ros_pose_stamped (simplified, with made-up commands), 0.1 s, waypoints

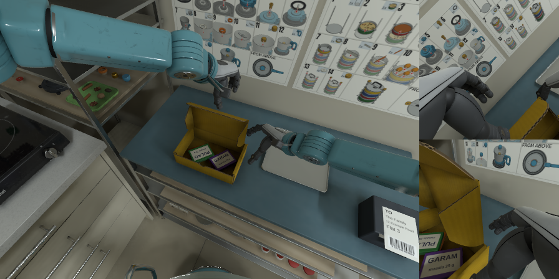R 508 -133 85, 3 61 -79, 100 -4 0, 96, tips 15 -12 123, 21 105 124, 4 106 125. L 555 -47 256, 12 -11 -99, -82 55 -17, 58, tips 15 -10 125, 21 -83 126, 4 -84 126. Base. Head 0 52. Camera 117 0 620, 62 0 -79, 0 -100 0
right_pose: {position: {x: 0.5075, y: -0.1329, z: 0.0846}, orientation: {x: -0.683, y: -0.656, z: -0.233, w: 0.221}}
right_gripper: {position: 0.0960}
right_thumb: {thumb_x: 0.0154, thumb_y: -0.0121, thumb_z: 0.1230}
right_index: {index_x: 0.0214, index_y: 0.1053, index_z: 0.1243}
right_middle: {middle_x: 0.0043, middle_y: 0.1063, middle_z: 0.1252}
left_pose: {position: {x: 0.5551, y: -0.0474, z: 0.2562}, orientation: {x: -0.469, y: 0.879, z: -0.080, w: 0.027}}
left_gripper: {position: 0.0582}
left_thumb: {thumb_x: 0.0151, thumb_y: -0.0101, thumb_z: 0.1248}
left_index: {index_x: 0.0208, index_y: -0.0831, index_z: 0.1255}
left_middle: {middle_x: 0.0041, middle_y: -0.0836, middle_z: 0.1256}
base: {forward: 0.0000, left: 0.0000, turn_left: 0.000}
head: {pan: 0.000, tilt: 0.908}

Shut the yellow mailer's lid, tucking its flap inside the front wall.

right_pose: {position: {x: 0.5071, y: -0.1302, z: 0.0584}, orientation: {x: -0.678, y: -0.667, z: -0.219, w: 0.218}}
right_thumb: {thumb_x: 0.0154, thumb_y: -0.0124, thumb_z: 0.1235}
right_index: {index_x: 0.0214, index_y: 0.1054, index_z: 0.1243}
right_middle: {middle_x: 0.0042, middle_y: 0.1068, middle_z: 0.1251}
left_pose: {position: {x: 0.5693, y: -0.0600, z: 0.2433}, orientation: {x: -0.459, y: 0.888, z: -0.009, w: 0.004}}
left_thumb: {thumb_x: 0.0152, thumb_y: -0.0101, thumb_z: 0.1248}
left_middle: {middle_x: 0.0041, middle_y: -0.0837, middle_z: 0.1256}
base: {forward: 0.0000, left: 0.0001, turn_left: 0.000}
head: {pan: 0.002, tilt: 0.908}
